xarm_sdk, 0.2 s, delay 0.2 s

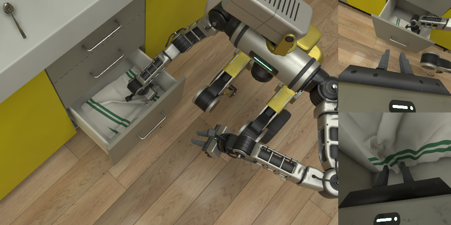R 237 -386 189, -50 2 -87, -5 -100 0, 33. L 398 -12 560, 14 -70 -70, -98 -20 0, 28. Camera 829 137 1765, -33 -22 -92, -68 73 6
right.set_servo_cartesian([237.2, -386.2, 188.8, 179.9, 30.0, -3.1])
right.set_gripper_position(255)
left.set_servo_cartesian([398.5, -12.1, 560.3, -180.0, -45.5, -78.5])
left.set_gripper_position(215)

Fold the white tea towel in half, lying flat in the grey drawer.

right.set_servo_cartesian([235.4, -379.9, 189.9, 180.1, 31.0, -19.2])
right.set_gripper_position(232)
left.set_servo_cartesian([398.5, -12.0, 560.1, -180.0, -45.5, -78.5])
